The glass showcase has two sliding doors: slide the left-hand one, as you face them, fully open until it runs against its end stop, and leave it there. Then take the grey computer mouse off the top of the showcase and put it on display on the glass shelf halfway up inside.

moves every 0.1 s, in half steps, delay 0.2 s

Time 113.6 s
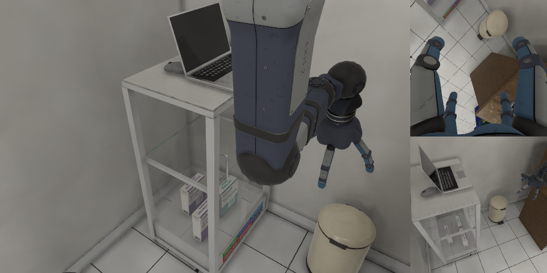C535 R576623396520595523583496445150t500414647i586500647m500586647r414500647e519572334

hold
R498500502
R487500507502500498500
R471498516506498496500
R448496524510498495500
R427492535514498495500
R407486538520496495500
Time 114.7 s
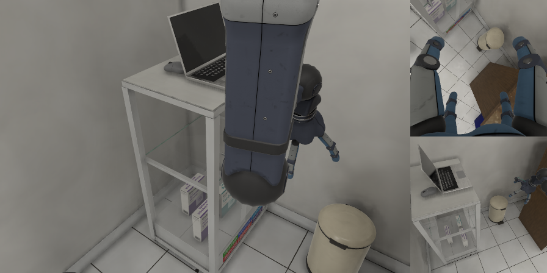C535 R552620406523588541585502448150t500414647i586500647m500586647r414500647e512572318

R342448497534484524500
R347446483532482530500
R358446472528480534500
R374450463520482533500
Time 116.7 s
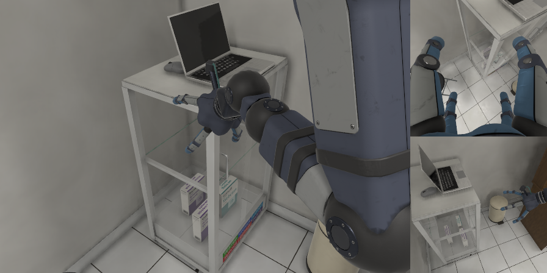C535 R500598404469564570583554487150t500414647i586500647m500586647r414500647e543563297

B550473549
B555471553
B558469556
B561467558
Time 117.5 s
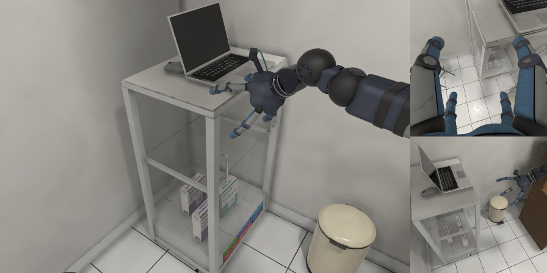C535 R521598423450564558583554512150t500414647i586500647m500586647r414500647e598563337

B562467559
B559468557
B556470554
B552472550
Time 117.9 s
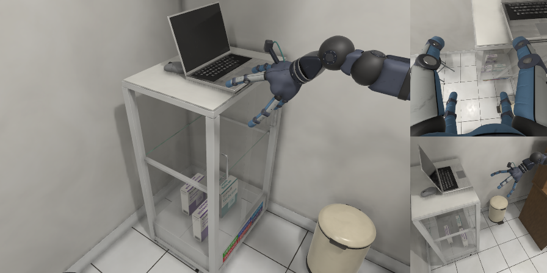C535 R532598438439564547579554529150t500414647i586500647m500586647r414500647e621563365

B548474546
B542477541
B536480535
B530483529
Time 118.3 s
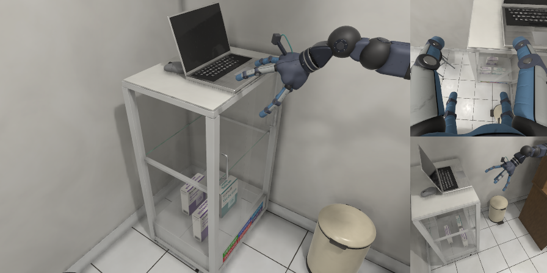C535 R537598449434564539575554538150t500414647i586500647m500586647r414500647e636563391

B524487523
B517491516
B509494509
hold
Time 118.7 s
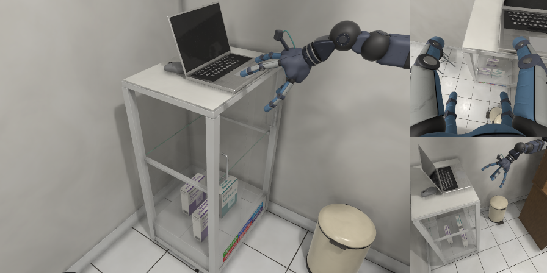C535 R538598455431564534572554543150t500414647i586500647m500586647r414500647e642563404

hold
hold
hold
hold
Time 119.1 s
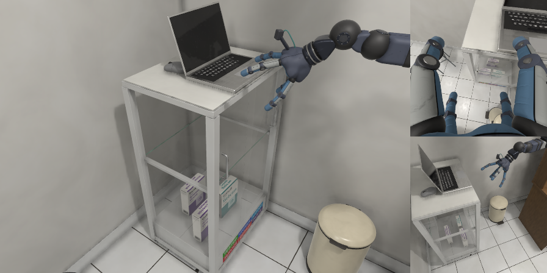C535 R539598455431564534572554544150t500414647i586500647m500586647r414500647e642563405

R500502500
R500510500e500510500
R500520500e500522500
R500532500e500534500
R500542500e500540500
R500554500e500542498
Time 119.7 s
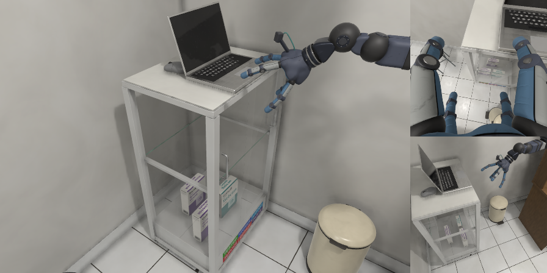C535 R539601455431564534572554544150t500414647i586500647m500586647r414500647e642567405

R500552500e500542498
R500544500e500542500
R500540500e500542500
R500542500e500542500
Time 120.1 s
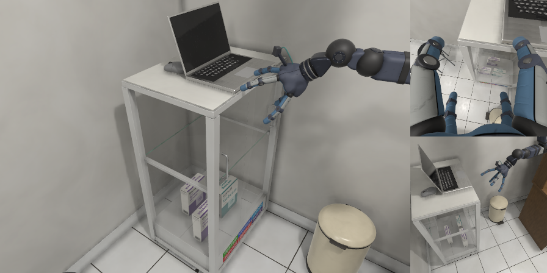C535 R539612455431564534572554544150t500414647i586500647m500586647r414500647e642576405

R500544500e500542500
R500540500e500542500
R500538500e500542500
R500540500e500542500
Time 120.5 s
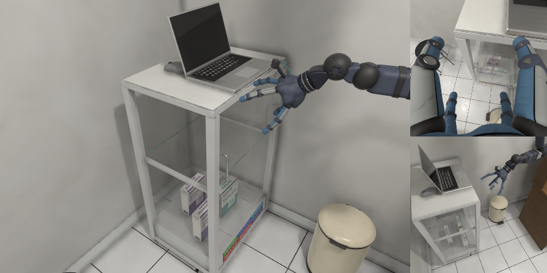C535 R539621455431564534572554544150t500414647i586500647m500586647r414500647e642585405

R500544500e500542500
R500542500e500542500
R500542500e500542500
R500540500e500542500
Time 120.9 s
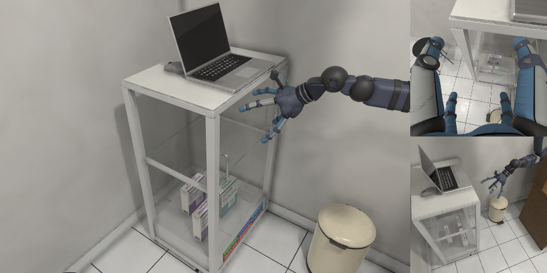C535 R539631455431564534572554544150t500414647i586500647m500586647r414500647e642594405

R500540500e500542500
R500534500e500542500
R500524500e500538500
hold
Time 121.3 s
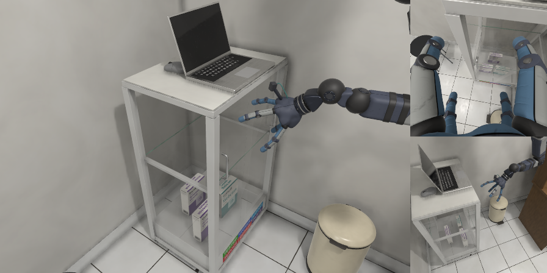C535 R539639455431564534572554544150t500414647i586500647m500586647r414500647e642603405

R500502500
hold
hold
hold
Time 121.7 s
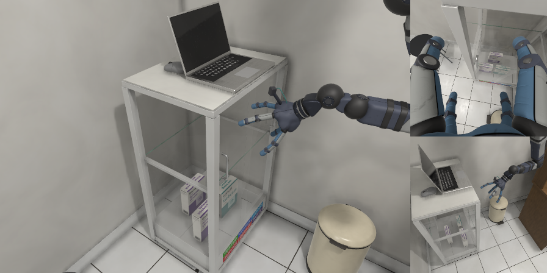C535 R539640455431564534572554544150t500414647i586500647m500586647r414500647e642606405

R494524500t500503500i497500500m500497500r503500500
R488548501500498500500t500506500i494500500m500494500r506500500
R484558501t500509500i491500500m500491500r509500500
R484558501t500510500i490500500m500490500r510500500
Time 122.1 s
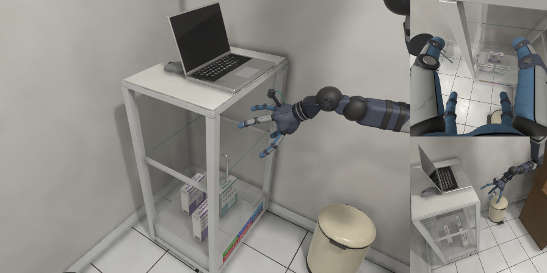C535 R537647456431564534572554544147t500419647i581500647m500581647r419500647e642606406

R486558501t500509500i490500500m500490500r510500500
R484558501500500502500t500507500i489500500m500489500r511500500
R486558501t500506500i489500500m500489500r511500500
R486558499t500505500i489500500m500489500r511500500
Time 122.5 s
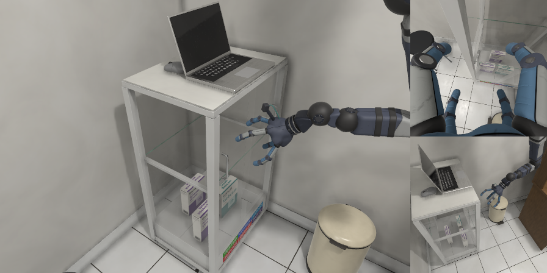C535 R534658456430564533571555544125t500429647i570500647m500570647r430500647e639608410

R484556499502500502500t500506500i489500500m500489500r511500500
R486558501t500507500i489500500m500489500r511500500
R486558501502502502500t500508500i489500500m500489500r511500500
R484558501502502504500t500509500i489500500m500489500r511500500
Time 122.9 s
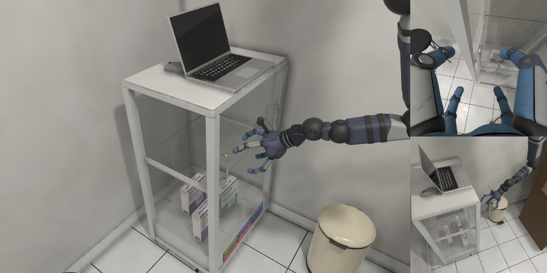C535 R531670456430562534570555545105t500436647i557500647m500557647r443500647e635610413

R484556501502502504500t500509500i488500500m500488500r512500500
R486556501502502504500t500509500i488500500m500488500r512500500
R488548501502502502500t500508500i488500500m500488500r512500500
R490538499500502502500t500509500i488500500m500488500r512500500
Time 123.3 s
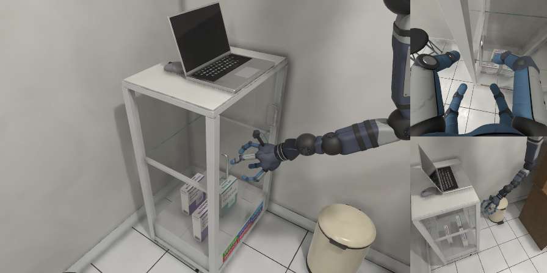C535 R527684456428559536569557544078t500449647i542500647m500542647r458500647e628612417

R496522500500502500500t500510500i494500500m500494500r506500500
R500508500t500511500i494500500m500494500r506500500
Rt500511500
Rt500505499i498500499m500498499r502500499
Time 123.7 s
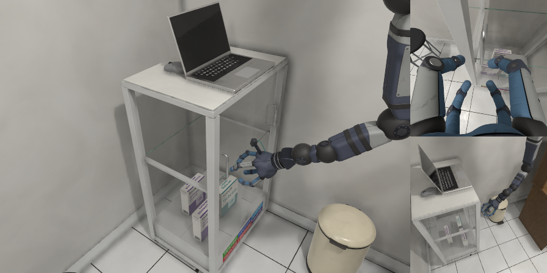C535 R526687456428559537570557544056t500461647i533500647m500533647r467500647e625613419

Rt500508498i488500496m500488496r512500496
R496500504t500503500i499500500m500499500r501500500
R485502511500500502500t500501500i498500500m500498500r502500500
R475504518t500508498i491500497m500491497r509500497
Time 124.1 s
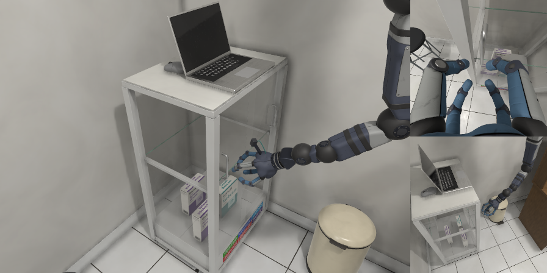C535 R526687456428559537570557544042t500468646i526500645m500526645r474500645e624613419

R471504520t500502501i503500501m500503501r497500501
R471504520t500501501
R473504520502500500500
R475504520t500502500i498500501m500498501r502500501
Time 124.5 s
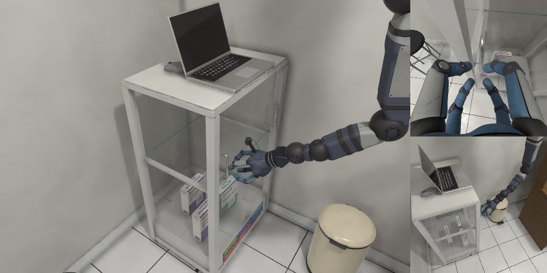C535 R520688460428558537569558544040t500471647i527500646m500527646r473500646e618615419

R475502518500500502500t500506500i495500500m500495500r505500500
R481502513i494500500m500494500r506500500
R491502507t500505500i494500500m500494500r506500500
Rt500505500i494500500m500494500r506500500
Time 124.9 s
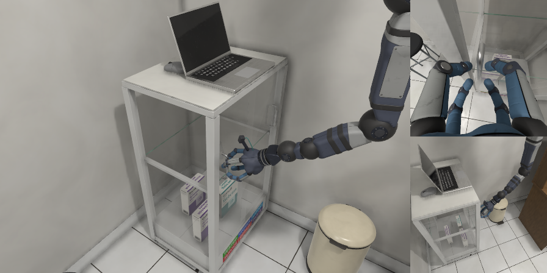C535 R515689464427557538568558544034t500475647i525500647m500525647r475500647e612615420

Rt500505500i494500500m500494500r506500500
Rt500505500i494500500m500494500r506500500
Rt500505500i494500500m500494500r506500500
Rt500505500i494500500m500494500r506500500
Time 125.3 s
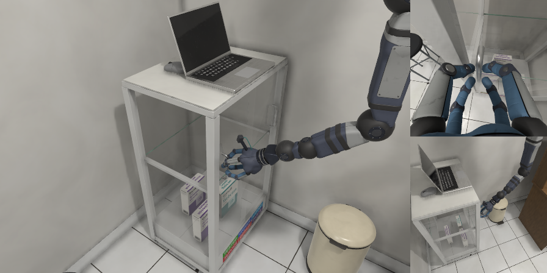C535 R515689465427557537569558544022t500481647i519500647m500519647r481500647e612615420

Rt500505500i494500500m500494500r506500500
Rt500505500i498500499m500494499r506500499
Rt500501500i497500499m500497499r502500499
Rt500506496i489500494m500490494r509500495
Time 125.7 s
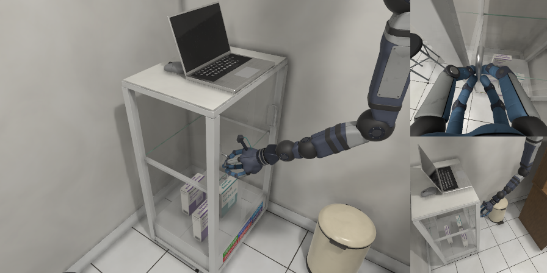C535 R515689464427558537569558544012t500486648i516500648m500514648r487500648e612615420

Rt500512493i479500489m500482489r517500490
Rt500517490i474500484m499476485r523500486
R498498498r522501486
Rt500515491i476498485r521503487
Rm496478486
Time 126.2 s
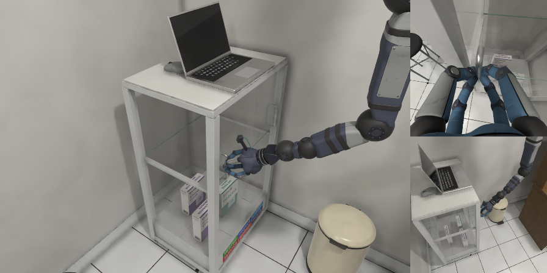C535 R515689465427558538569558544008t500488646i513501647m502511646r490498646e611615420

Ri476497485
hold
R502500498
R515500517500502500500m495478486r520505487
R533500542500506500500
R551500568502512500500
R559500578502512500500i477496485m494479487r520506487
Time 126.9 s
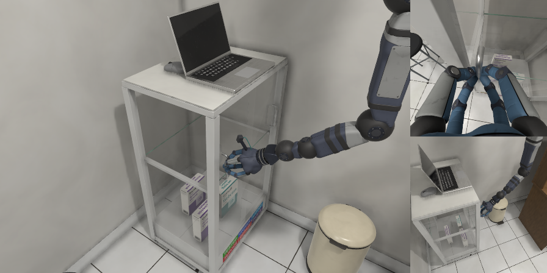C535 R516689466428558538569558543008t500487646i513501647m502511646r490498646e612615419

R557498576500512500500
R557498576500512500500
R559500578502512500500
R559500578502514500500t501515491i476496485m493479487r520507487
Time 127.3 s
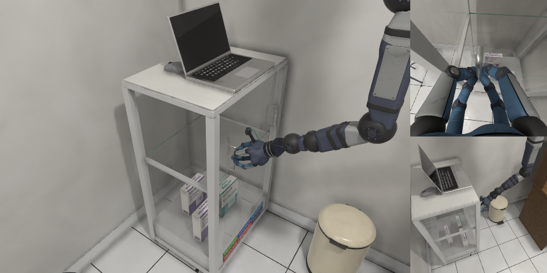C535 R526689481431558543572558538008t500487646i513501647m502511646r489498646e611615417

R553498572500512500500
R548498561500510500500
R539500549
R529500538t501515491i476495485m492479487r520508488
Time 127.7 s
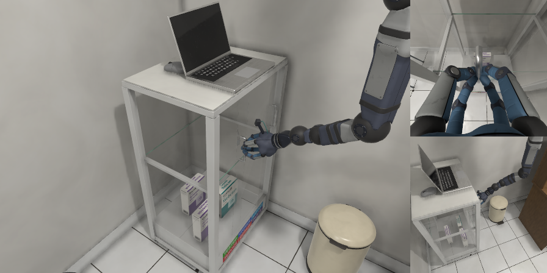C535 R537689496434558548574558533008t500487646i513500647m502511646r489498646e607615420

R524500530500504500500
R522500528
R517500521
hold
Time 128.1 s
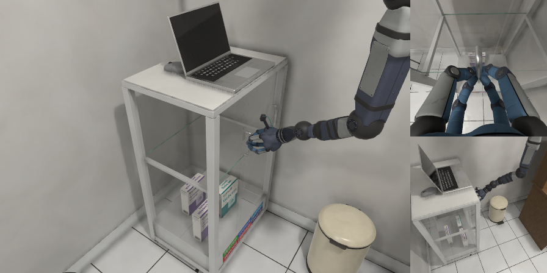C535 R542689503435557549575558531008t500488646i513500647m503511646r490498646e606615424

Rt501515491i476495484m490480487r520510488
hold
R509498511t501513492i479497487m492482489r517508489
R506498506t500506497i491498495m497493496r507503496
R502498500t500499500i501500500m500501500r500499500
R500498498r499500500
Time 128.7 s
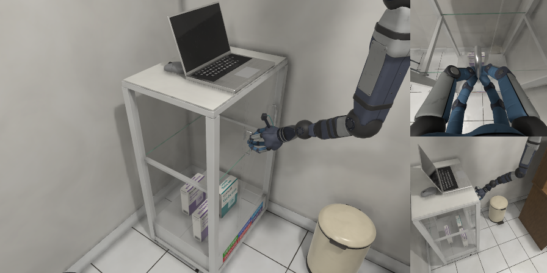C535 R542689503435558549575558531008t500487646i513500647m502511646r489498646e606615424

Rm500501500
Rt500499500i500499500r499500500
Rt500498500i501499500m500502500r498500500
Rt500494499i507499499m499507499r492501500
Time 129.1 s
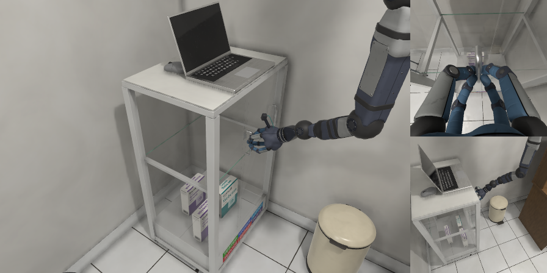C535 R542689503435557550575558531013t500484647i515500648m503513646r487498646e606615423

Rt500489499i511500498m498511500r487502500
Rt500491500i509500499m498510500
Rt500496501r493501501
Rm499503501
R502500498t500499500i502500500m499504500r498501500
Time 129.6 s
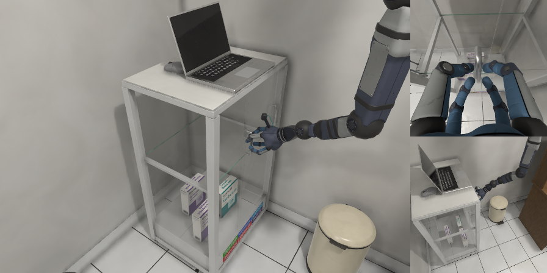C535 R542689503435557550575558531033t500474646i525500646m501523646r476499646e606615423

R521492483t500495500i505500500m499506500r495501500
R547478463t500499500i501500500m500501500r499500500
R556456448500502500500t500497500i503500500m500503500r497500500
R546432445500504498500t500495500i505500500m500505500r495500500
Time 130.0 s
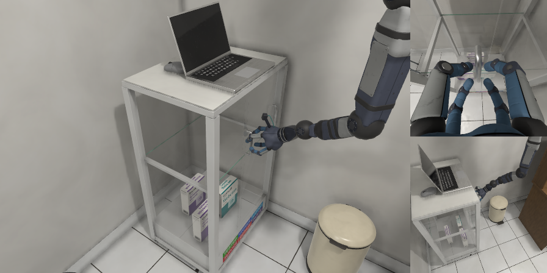C535 R545687501435558550575558531039t500472647i527500646m500527646r473500646e607615417

R524414450498506496500t500491500i509500500m500509500r491500500
R505402454496508496500t500489500i511500500m500511500r489500500
R495396460496510496500t500489500i512500500m500512500r488500500
R493396459496510498500t500489500i512500500m500512500r488500500
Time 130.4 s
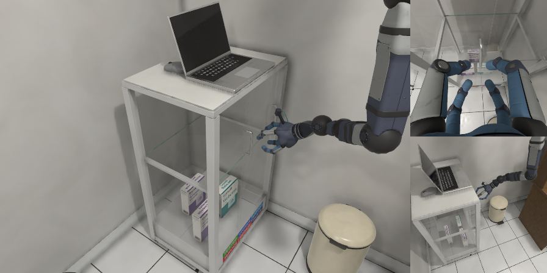C535 R554672489438560551578557527052t500466647i533500646m500533646r467500646e608612398

R493404463496508498500t500489500i512500500m500512500r488500500
R492416469498508498500t500489500i512500500m500512500r488500500
R494428475498508498500t500489500i512500500m500512500r488500500
R495444480498506498500t500489500i512500500m500512500r488500500e589494540
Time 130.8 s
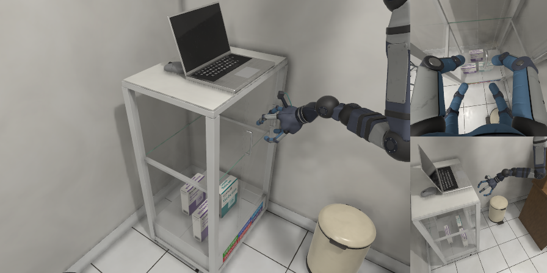C535 R552650481444563554581555520083t500450647i549500646m500549646r451500646e620608390

R497464486t500491500i510500500m500510500r490500500e573496549
R500484494e538498531
hold
R500500502
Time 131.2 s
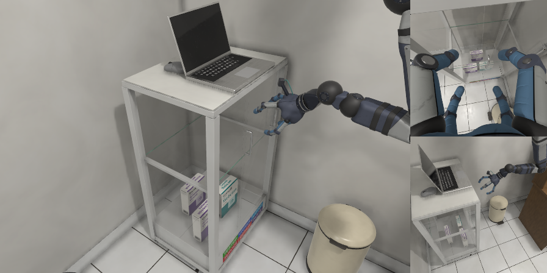C535 R552641477446564554582554517106t500439647i561500646m500561647r439500647e634607397

hold
hold
R500498500
R500492500e504492504
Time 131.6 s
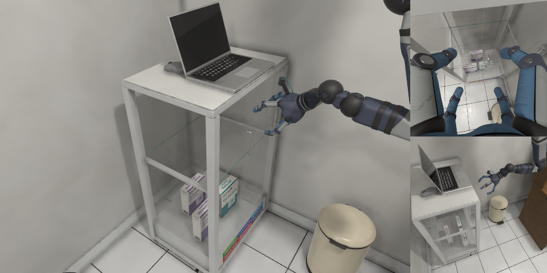C535 R552641477446564555582554517108t500438647i562500646m500562646r438500647e634607397

R500482500e504480504
R500470500e500468502
R500462500e500462500
R500452500e500460502
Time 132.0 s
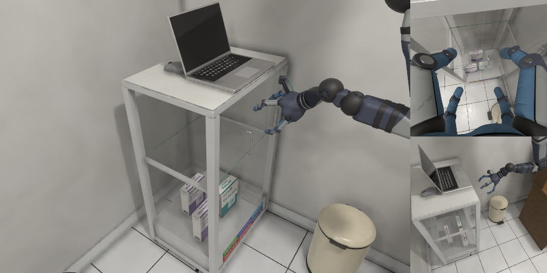C535 R552638477446564555582554517108t500438647i562500646m500562646r438500647e634603398

R500446500e500460502
R500452500e500460502
R500458500e500460502
R500464500e500460500
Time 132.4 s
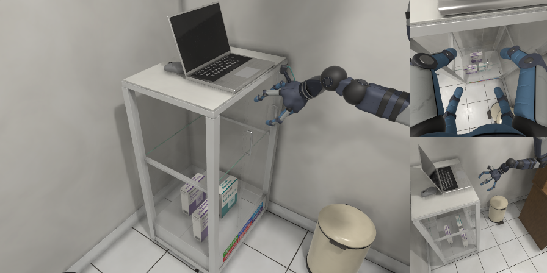C535 R552628477446564555582554517108t500438647i562500646m500562646r438500647e634595398

R500462500e498460500
R500462500e498460500
R500458500e500460502
R500460500e500460502
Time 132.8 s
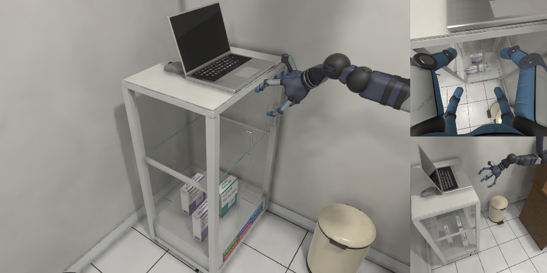C535 R552619477446564555582554517108t500438647i562500646m500562646r438500647e634586398

R500462500e500460500
R500462500e498460500
R500460500e500460500
R500460500e500460500
